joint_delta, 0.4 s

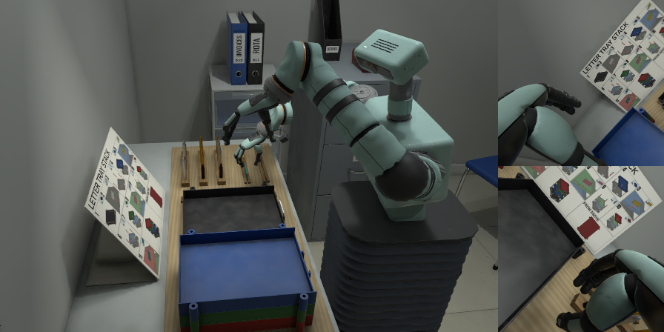R joints 86 72 -75 133 78 -86 105, 467 -161 129, 2 -1 -100, 99 14 2, 36, tips 13 15 105, 18 63 105, 4 63 105. L joints 123 80 -67 96 132 -115 84, 498 252 447, 0 0 -100, -100 0 0, 81, tips 13 10 103, 18 -89 104, 3 -90 105. Torso joints 211. Base. Camera 564 1072 888, -7 -85 -53, -100 6 3

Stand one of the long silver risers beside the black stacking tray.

R481575531388546606314501t500501500i500500500m500500500 B500500500
